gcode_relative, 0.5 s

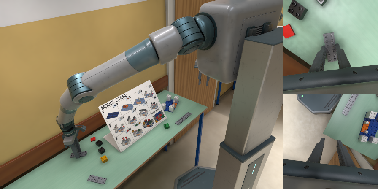R 362 -200 209, 0 0 -100, 83 56 0, 39. L 435 712 12, 0 0 -100, -91 43 0, 31. Base. Camera -449 701 853, 76 -39 -52, -49 -87 -8

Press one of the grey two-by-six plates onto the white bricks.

T1 G91 G1 X0.4 Y0.2 Z-0.1 A0.0 B0.0 C0.0 S38.9
T2 G91 G1 X-1.7 Y-4.9 Z57.4 A-0.2 B0.1 C-0.6 S0.0
